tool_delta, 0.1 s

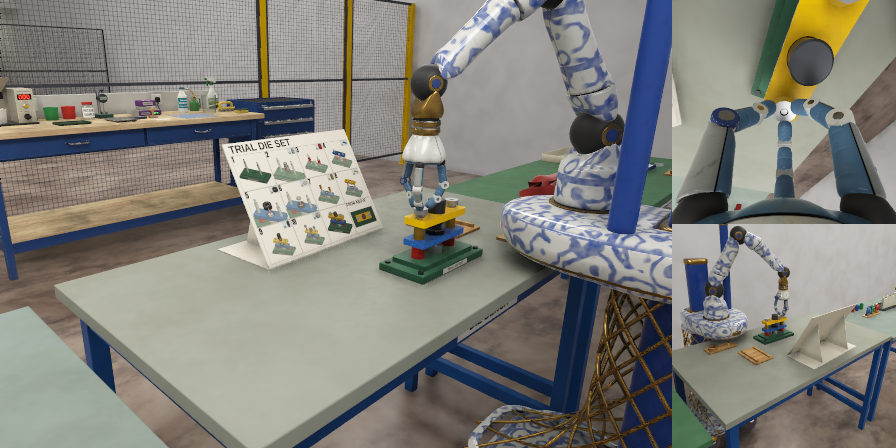R 188 286 1073, 0 100 0, 63 0 -78, 21, tips 0 -19 147, 17 8 146, -14 10 146. Base. Camera 442, 0 30 95, 100 -1 0

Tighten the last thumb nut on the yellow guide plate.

R500500503500500560501t500501499i499503500m497499502 B500500500
